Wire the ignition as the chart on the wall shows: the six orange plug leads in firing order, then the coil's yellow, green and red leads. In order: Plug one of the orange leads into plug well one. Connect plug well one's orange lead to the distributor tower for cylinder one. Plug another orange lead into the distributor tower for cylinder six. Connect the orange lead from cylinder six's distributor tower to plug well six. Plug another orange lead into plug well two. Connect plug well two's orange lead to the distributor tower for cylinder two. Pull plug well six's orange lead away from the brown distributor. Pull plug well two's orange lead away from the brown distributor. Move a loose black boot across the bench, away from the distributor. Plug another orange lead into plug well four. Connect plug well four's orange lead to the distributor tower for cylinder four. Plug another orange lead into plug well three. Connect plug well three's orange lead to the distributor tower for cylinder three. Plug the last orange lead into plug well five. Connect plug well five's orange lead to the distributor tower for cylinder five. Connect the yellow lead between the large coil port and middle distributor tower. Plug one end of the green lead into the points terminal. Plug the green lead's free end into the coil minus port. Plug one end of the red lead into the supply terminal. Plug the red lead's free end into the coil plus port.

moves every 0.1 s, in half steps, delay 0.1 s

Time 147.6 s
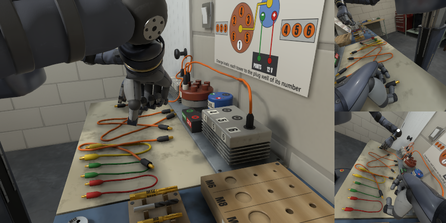C522 R477545351483598502514500599012t517528607i517566608m506543574r490540566l478539560e423504277 L442576469455589497500503600013t518473606i517433607m507456574r490460566l479460559e398533532

hold
hold
L502500500
hold
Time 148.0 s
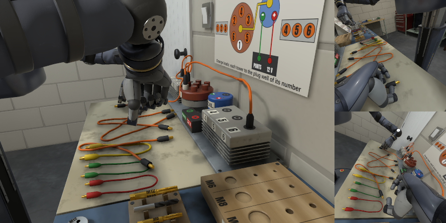C522 R477545350483598502514500599012t517528607i517566608m506543574r490540566l478539560e423504277 L442575469455589497500503600013t518473606i517433607m507456574r490460566l479460559e398533532

hold
L500512500
L498524498500502498500
L498528498
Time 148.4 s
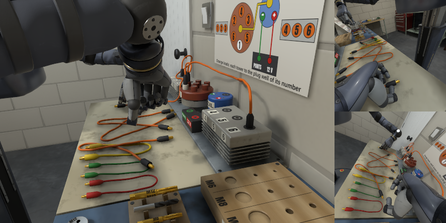C522 R477545350483598502514500599012t517528607i517566608m506543574r490540566l478539560e423504277 L442577469456590497500503600013t518473606i517433607m507456574r490460566l479460559e398534532

L500524500
L500514500
hold
hold
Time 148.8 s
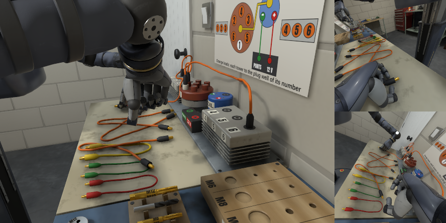C522 R477545351483598502514500599012t517528607i517566608m506543574r490540566l478539560e423504277 L442581468456590498501503600013t518473606i517433607m507456574r490460566l479460559e398535531

hold
hold
Lt500496500i501504500
hold
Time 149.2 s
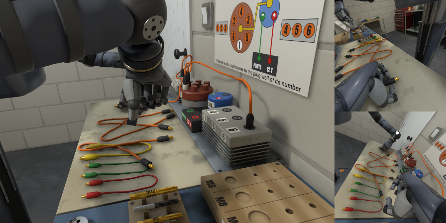C522 R477545350483598502514500599012t517528607i517566608m506543574r490540566l478539560e423504277 L442581468456590498501503600012t518472607i518434607m507456574r490460566l479460559e398535531

Lt500496500i501505501
Li500504501
Lt500498500i500505500
Lt499498500i500506500
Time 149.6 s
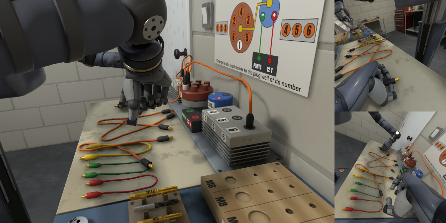C522 R477545350483598502514500599012t517528607i517566608m506543574r490540566l478539560e423504277 L442581468456590498501503600005t518468607i518440608m507456574r490460566l479460559e398535531

Lt500498498i501504497
Lt501489494i502511493m500500498r500500497l500500498
Lt502481488i504518487m500500497
Lt503477486i505521485m500500497r500500497l500500497
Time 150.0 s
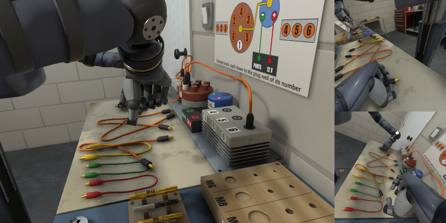C522 R477545350483598502514500599012t517528607i517566608m506543574r490540566l478539560e423504277 L442581468456590498501503600003t518467606i518442607m507456573r490460564l479460558e398535531

Lm500500497r500500497
Lt502481489i504519488m500500497r500500497l501499498
Lt501486492i503515491m500500497r500500497l501499498
Lt500490495i502511494m500500497r500500497l500499498
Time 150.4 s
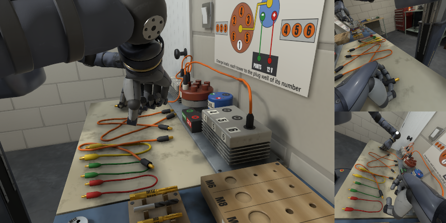C522 R477545350483598502514500599012t517528607i517566608m506543574r490540566l478539560e423504277 L442581468456590498501503600002t518466606i519442608m507456568r490460560l479460555e398535531

L498500500t501490495m500500497l500500498
Lm500500497r500499497l500500498
hold
Lm500499498l500499498
hold
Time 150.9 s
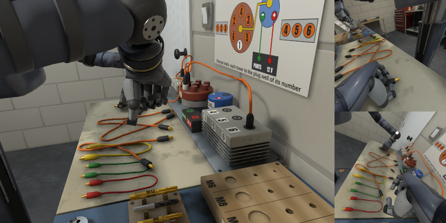C522 R477545350483598502514500599012t517528607i517566608m506543574r490540566l478539560e423504277 L442581468456590498501503600003t518466606i518442608m507456564r490459557l478459552e398535531

L500498500m500499498r499499499
L500492500
L502482498498500498500
L507474497500502492500
L515466495501504484500
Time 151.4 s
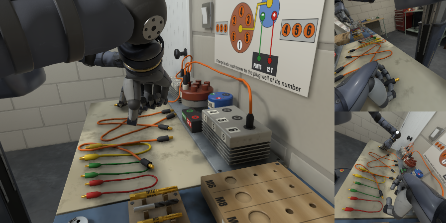C522 R477545351483598502514500599012t517528607i517566608m506543574r490540566l478539560e423504277 L443579468457590497501504600003t518466606i518442608m507455562r490458556l478458551e398534531

L526458493503508474500
L535448491502510464500
L539440490499510455500
L539436490498510451500
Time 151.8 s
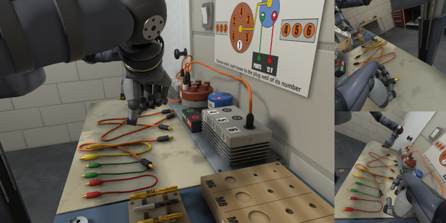C522 R477545350483598502514500599012t517528607i517566608m506543574r490540566l478539560e423504277 L450569467479598501507501600003t518466606i518442608m507455562r490458556l478458551e400530533

L537432489497510448500
L539432490493508447500
L543432491491506447500e486478516
L549434490491506447500
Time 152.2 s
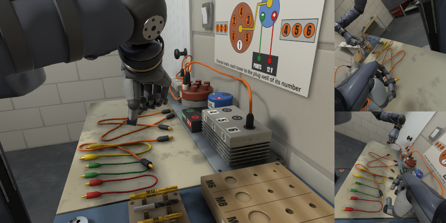C522 R477545350483598502514500599012t517528607i517566608m506543574r490540566l478539560e423504277 L460555464518598497514500599003t518466606i518442608m507455562r490458556l478458551e398526536

L556436487493504447500t501489494i503512493r500499500
L563438485493502447500t501488493i503513492
L566438486490502449500
L569442484490502449500t501485492i500516490
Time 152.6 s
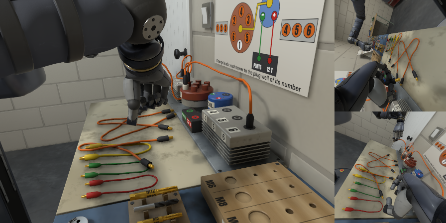C522 R477545350483598502514500599012t517528607i517566608m506543574r490540566l478539560e423504277 L474540461554584491517499599003t518466606i520442608m507455562r490458556l478458551e399526536

L573446485490500451500t502483490i503517488
L577452486491500455500t502481489i504519487
L581460485494500462500t503479487i505521485
L586470481495500468500t503478486i505522484
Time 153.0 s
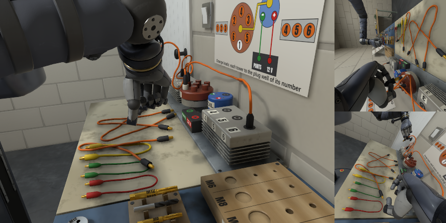C522 R477545351483598502514500599012t517528607i517566608m506543574r490540566l478539560e423504277 L491528458579560486517500598003t518466606i518442608m507455562r490458556l478458551e405530531

L592482481496500479500
L592494481499500487500
L588506482500500492500
L575520485
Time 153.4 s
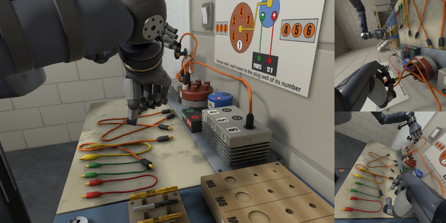C522 R477545350483598502514500599012t517528607i517566608m506543574r490540566l478539560e423504277 L511524453586548485518500598003t518466606i519442608m507455562r490458556l478458551e418532522

L556534487499500496500
L537548491
L519560498t502479487i504520485r500499499
L508562500t502483490i504517489l500499499
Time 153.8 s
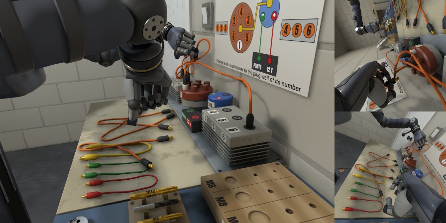C522 R477545350483598502514500599012t517528607i517566608m506543574r490540566l478539560e423504277 L522532451588546484518500598003t518466606i519442608m507455562r490457556l478458551e421536516

L502562500t501487493i503514492m500499499r500499498
L498550500t501486493r500499499
Lt502484491i504517490
Lt502481489i504519488m500501501r500500501
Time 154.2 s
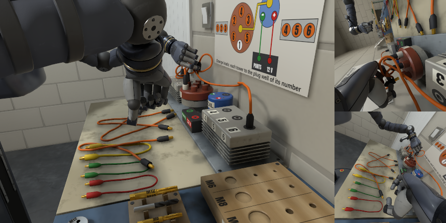C522 R477545350483598502514500599012t517528607i517566608m506543574r490540566l478539560e423504277 L524543451588545484517500598003t518466607i518442609m507454561r490456555l478457550e419540514

L496506499t502479487i505521486l500501501
Lt502477485i505522483
L496510499t503476484i506523482
L496518501
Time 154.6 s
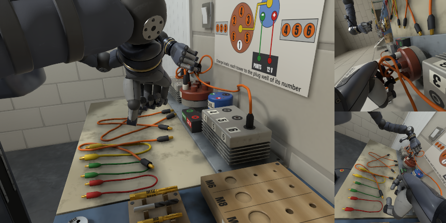C522 R477545350483598502514500599012t517528607i517566608m506543574r490540566l478539560e423504277 L524543451588545485517500598003t518466607i518442609m507455562r490457556l478458551e419540514

L496522501l501500500
L496520501
L496518499
L496518499
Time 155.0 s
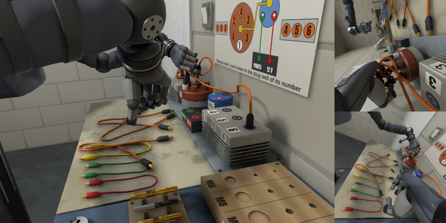C522 R477545350483599502514500599012t517528607i517566608m506543574r490540566l478539560e423504277 L523545452588546484517501598003t518466607i518442609m507455562r490456556l478458551e418541514

L496520499
L495520497
L493520496
L493520496
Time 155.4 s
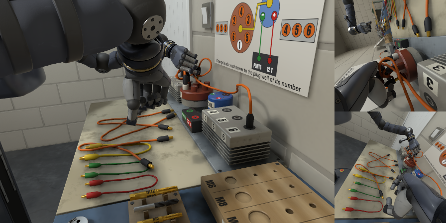C522 R477545351483599502514500599012t517528607i517566608m506543574r490540566l478539560e423504277 L523546452587546484517501598003t518466607i518442609m507455563r490456556l478458551e418541514

L495520497
L495520497
L495520495505500505500
L497518495506500518500
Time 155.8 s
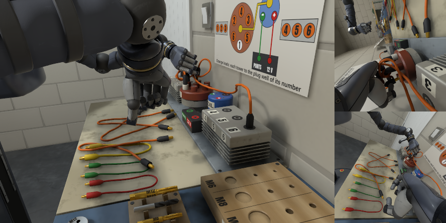C522 R477545351483598502514500599012t517528607i517566608m506543574r490540566l478539560e423504277 L523546452587546484517501598003t518466607i518442609m507455563r490456556l478458551e418541514

L497518495508500528500
L497518495507500532500
L497518497507500526500
hold
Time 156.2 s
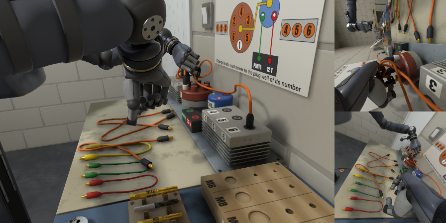C522 R477545350483598502514500599012t517528607i517566608m506543574r490540566l478539560e423504277 L523547451576563486517501599003t517466607i518442609m507455562r490456556l478458551e425535513

hold
hold
L494510501
L494502501
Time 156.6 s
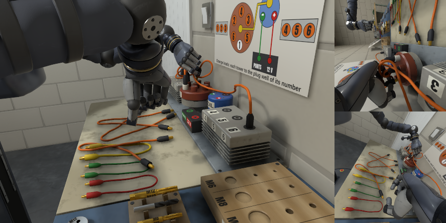C522 R477545350483598502514500599012t517528607i517566608m506543574r490540566l478539560e423504277 L523547451575565487517500599003t517466607i518442609m507455562r490456556l478458551e425535513

L494496501
L494488501
hold
L496494499
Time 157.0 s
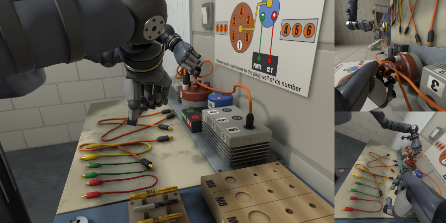C522 R477545351483598502514500599012t517528607i517566608m506543574r490540566l478539560e423504277 L522546451574566487517500599003t518466607i518442609m507455562r490456556l478458551e425534513

hold
hold
L498498500499500487500e486506509
L498498500496500472500
L498500502495502466500
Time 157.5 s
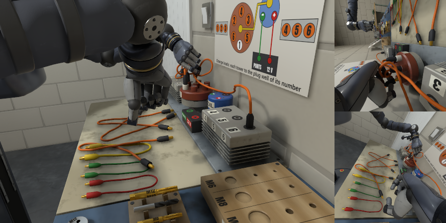C522 R477545350483598502514500599012t517528607i517566608m506543574r490540566l478539560e423504277 L523545451578561487517500599003t518466607i518442609m507455562r490456556l478458551e423536514

L499500504495502468500
L500502502496500481500
hold
L498504500500500498500
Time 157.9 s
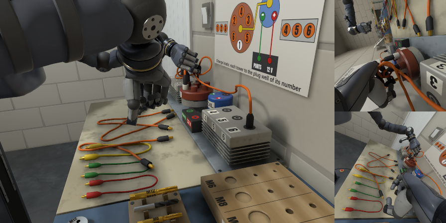C522 R477545351483598502514500599012t517528607i517566608m506543574r490540566l478539560e423504277 L523544451588545485517500599003t518466607i518442609m507455562r490456556l478458551e419540514

hold
hold
L498506500
L498510500
L498510500
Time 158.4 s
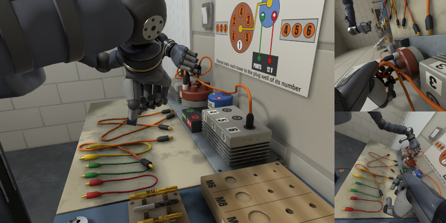C522 R477545350483598502514500599012t517528607i517566608m506543574r490540566l478539560e423504277 L523545451588545484517500599003t518466607i518442609m507455562r490456556l478458551e418540514

L498510498
L498514498
L498516500
L496516499
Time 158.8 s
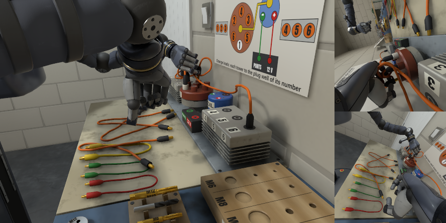C522 R477545351483598502514500599012t517528607i517566608m506543574r490540566l478539560e423504277 L523545451588545484517501598003t518466607i518442609m507455563r490456556l478458551e418541514

L494516499
L494516501
L494516501
L494518499
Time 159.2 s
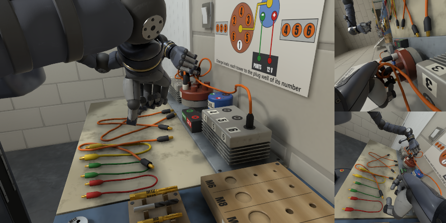C522 R477545350483598502514500599012t517528607i517566608m506543574r490540566l478539560e423504277 L523546452588545484517501599003t518466607i518442609m507455563r490456556l478458551e418541514

L497518497504500501500
L497516495506500511500
L499516496507502524500
L498516498508502530500
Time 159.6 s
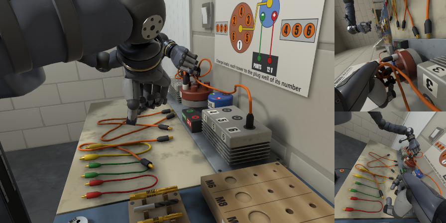C522 R477545351483599502514500599012t517528607i517566608m506543574r490540566l478539560e423504277 L523546451583554485518501598003t517466607i518442609m507455563r490456556l478458551e421538514

L497516497508500530500
L496516499506500520500
L494516501
hold
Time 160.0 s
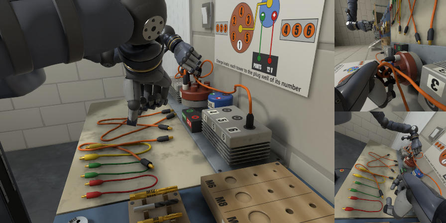C522 R477545350483598502514500599012t517528607i517566608m506543574r490540566l478539560e423504277 L523547451575565486518500598003t517466607i518442609m507455562r490456556l478458551e425534513

L491516502502500502500
L494514501
L494508501
L494500501
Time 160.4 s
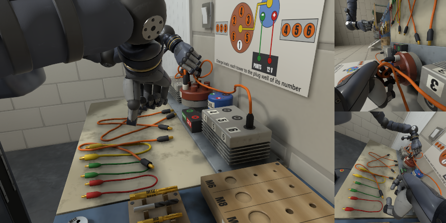C522 R477545350483598502514500599012t517528607i517566608m506543574r490540566l478539560e423504277 L523547451575565487517500598002t516466607i518443609m507455562r490456556l478458551e425534513

L494492501
L496488501
L496488501
hold
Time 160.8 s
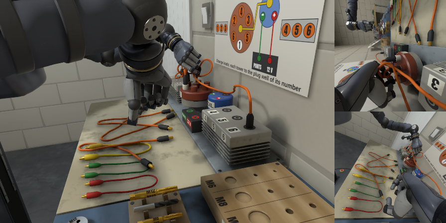C522 R477545350483598502514500599012t517528607i517566608m506543574r490540566l478539560e423504277 L523546451574566487517500598002t517466607i518443609m507455562r490456556l478458551e425533513

hold
L496498499
hold
L496498499498500491500
L497500497496500481500
L497500497497500477500
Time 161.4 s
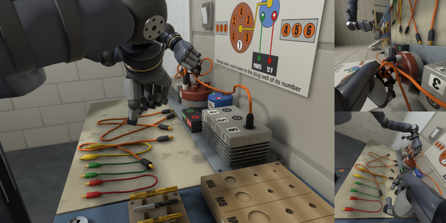C522 R477545350483598502514500599012t517528607i517566608m506543574r490540566l478539560e423504277 L523545451576564487517500598002t517466607i518443609m507455562r490456556l478458551e425534513

L498498500497500477500
L498500500497500485500
hold
hold
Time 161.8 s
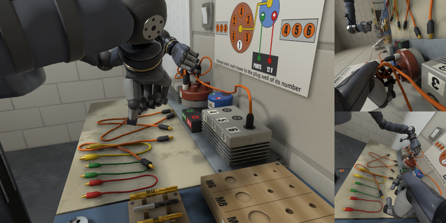C522 R477545351483598502514500599012t517528607i517566608m506543574r490540566l478539560e423504277 L523545451585551485517500599002t517466607i518443609m507455563r490456556l478458551e421539514

L500504502
L500508502
L500510502
hold
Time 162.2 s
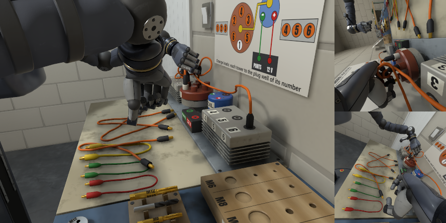C522 R477545350483598502514500599012t517528607i517566608m506543574r490540566l478539560e423504277 L524545451585551485517500598002t517466607i518442609m507455563r490456556l478458551e420539514

L498510502
L498512500
L496512501
L494512501
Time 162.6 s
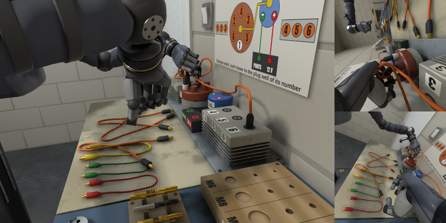C522 R477545350483598502514500599012t517528607i517566608m506543574r490540566l478539560e423504277 L524546451584551485517501599003t517466607i518442609m507455563r490456556l478458551e420539514

L494514501
L496514501
L496514499
L496514499502500500500
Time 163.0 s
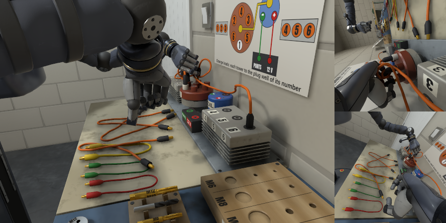C522 R477545350483598502514500599012t517528607i517566608m506543574r490540566l478539560e423504277 L523547452584551485517501599003t517466607i518442609m507455563r490456556l478458551e420539514

L496514499504500509500
L498514500506500518500
L498514500508500522500
L496514499506500522500
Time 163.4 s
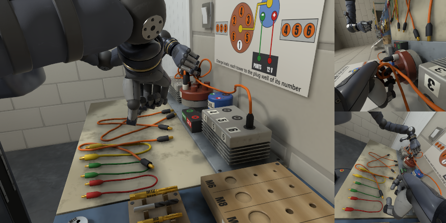C522 R477545350483598502514500599012t517528607i517566608m506543574r490540566l478539560e423504277 L523547451580559486517501599003t517466607i518442609m507455563r490456556l478458551e423536513

L494514501503500515500
hold
hold
L493508505
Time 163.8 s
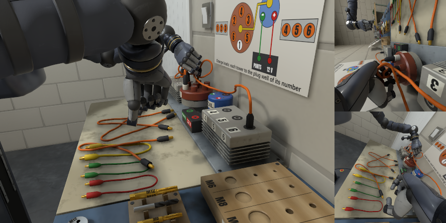C522 R477545350483598502514500599012t517528607i517566608m506543574r490540566l478539560e423504277 L523547451575565487517501599003t517466607i518442609m507455563r490456556l478458551e425535512

L493500505
L493494503
L493488503
L496488499
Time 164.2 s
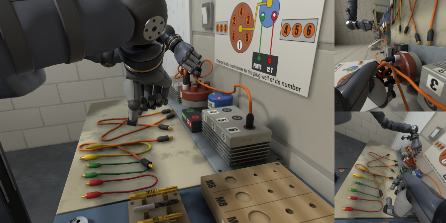C522 R477545350483598502514500599012t517528607i517566608m506543574r490540566l478539560e423504277 L523546452574566487517500599003t517466607i518442609m507455563r490456556l478458551e425534513

hold
hold
hold
L500498500499502487500
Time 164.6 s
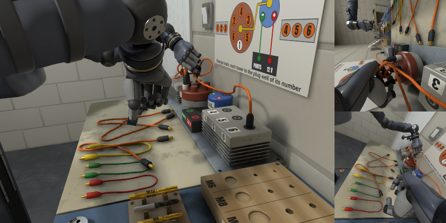C522 R477545350483598502514500599012t517528607i517566608m506543574r490540566l478539560e423504277 L523546451574566487517500599003t517466607i518442609m507455563r490456556l478458551e425534513

L502498498497502477500
L500498500498500481500
hold
Lt503477485i505523483
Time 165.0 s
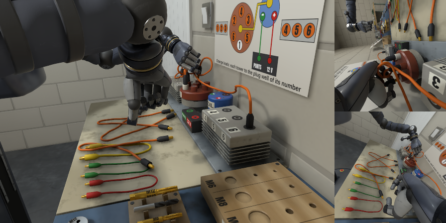C522 R477545351483598502514500599012t517528607i517566608m506543574r490540566l478539560e423504277 L524545451581557486517500598003t517466607i518442609m507455563r490456556l478458551e423537513

Lt503479487i505521485
L500502500t503483491i504517489m500499499r500500499l500499499
L500506498t502487493i503514492
L500508498
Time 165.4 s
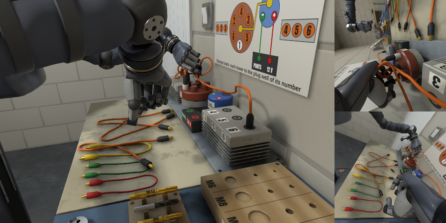C522 R477545350483598502514500599012t517528607i517566608m506543574r490540566l478539560e423504277 L524545451581557486517499598003t517466607i518442609m507455562r490457555l478458550e423537513

Lt502486492i503514491l500501500
Lt502483491i504516489m500501501
Lt502481489i504518488r500500501
Lt503479487i505520486l501500501
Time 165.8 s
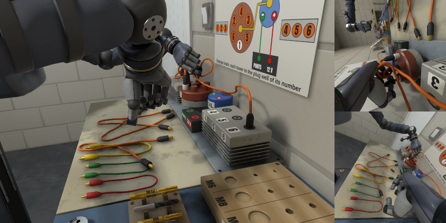C522 R477545350483598502514500599012t517528607i517566608m506543574r490540566l478539560e423504277 L524546451581557486517500598003t517466607i518443609m507455562r490457555l478458550e423537513

Lt503477485i505522484
Lt504475483i506523482
L500502498
L502502498
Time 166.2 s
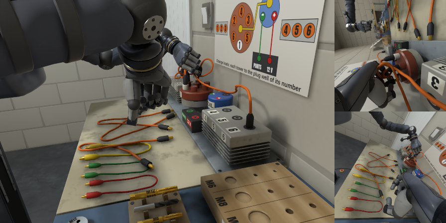C522 R477545350483598502514500599012t517528607i517566608m506543574r490540566l478539560e423504277 L524546451581557486517500598002t517466607i518443609m507455562r490457556l478458551e423537513

L504504499
hold
L500506498
L500508500
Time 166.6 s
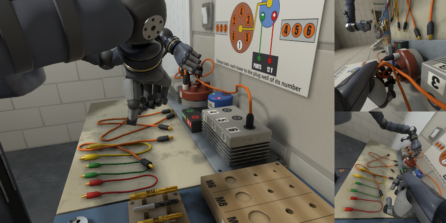C522 R477545350483598502514500599012t517528607i517566608m506543574r490540566l478539560e423504277 L524546451581557486517500598002t517466607i518443609m507455563r490457556l478458551e423537513

L500510500
hold
L498508500
L496508499
